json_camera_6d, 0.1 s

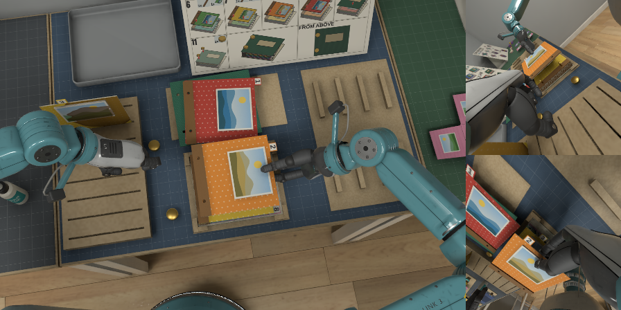R 70 29 937, -98 16 9, 13 27 95, 0, tips 15 40 123, 21 52 126, 3 53 125. L -200 31 923, 0 30 95, -99 15 -5, 23, tips 16 -20 106, 16 -74 107, 6 -44 74. Base. Camera 979, 0 -30 -95
{"right": {"position": [0.070, 0.029, 0.937], "rotation": [-0.126, -0.951, 0.283, 0.130, 0.266, 0.955], "gripper": 0.000, "thumb": [0.015, 0.040, 0.123], "index": [0.021, 0.052, 0.126], "middle": [0.003, 0.053, 0.125]}, "left": {"position": [-0.200, 0.031, 0.923], "rotation": [0.157, 0.942, -0.297, -0.988, 0.148, -0.052], "gripper": 0.023, "thumb": [0.016, -0.020, 0.106], "index": [0.016, -0.074, 0.107], "middle": [0.006, -0.044, 0.074]}, "base": [0.000, 0.000, 0.000]}

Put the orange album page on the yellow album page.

{"right": {"position": [0.066, 0.035, 0.939], "rotation": [-0.130, -0.951, 0.280, 0.131, 0.263, 0.956], "gripper": 0.000, "thumb": [0.021, 0.080, 0.098], "index": [0.018, 0.022, 0.108], "middle": [0.005, 0.039, 0.116]}, "left": {"position": [-0.200, 0.031, 0.922], "rotation": [0.156, 0.942, -0.297, -0.988, 0.148, -0.052], "gripper": 0.023, "thumb": [0.016, -0.020, 0.106], "index": [0.016, -0.074, 0.107], "middle": [0.006, -0.043, 0.073]}, "base": [0.000, 0.000, 0.000]}
